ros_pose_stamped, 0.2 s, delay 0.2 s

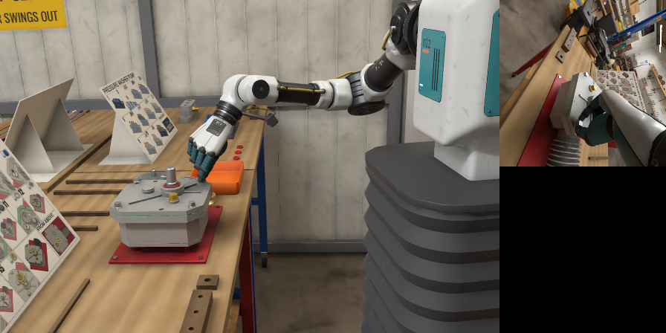R 450 -372 1020, 35 -19 -92, 46 89 0, 1, tips 15 36 124, 16 59 125, 6 46 63, -10 42 56, -22 41 51. Base. Camera 446 815 1442, -9 -94 -32, -99 11 -4
pose: {position: {x: 0.4495, y: -0.3716, z: 1.0201}, orientation: {x: 0.232, y: 0.951, z: -0.051, w: 0.198}}
gripper: {position: 0.0010}
thumb: {thumb_x: 0.0146, thumb_y: 0.0361, thumb_z: 0.1240}
index: {index_x: 0.0158, index_y: 0.0585, index_z: 0.1254}
middle: {middle_x: 0.0063, middle_y: 0.0455, middle_z: 0.0626}
ring: {ring_x: -0.0105, ring_y: 0.0420, ring_z: 0.0561}
little: {little_x: -0.0219, little_y: 0.0415, little_z: 0.0512}
base: {forward: 0.0000, left: 0.0000, turn_left: 0.000}

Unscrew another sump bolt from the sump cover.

pose: {position: {x: 0.4505, y: -0.3718, z: 1.0205}, orientation: {x: 0.016, y: 0.981, z: -0.001, w: 0.193}}
gripper: {position: 0.0000}
thumb: {thumb_x: 0.0162, thumb_y: 0.0517, thumb_z: 0.1185}
index: {index_x: 0.0185, index_y: 0.0426, index_z: 0.1193}
middle: {middle_x: 0.0063, middle_y: 0.0455, middle_z: 0.0624}
ring: {ring_x: -0.0100, ring_y: 0.0415, ring_z: 0.0566}
little: {little_x: -0.0211, little_y: 0.0407, little_z: 0.0517}
base: {forward: -0.0001, left: 0.0000, turn_left: 0.000}
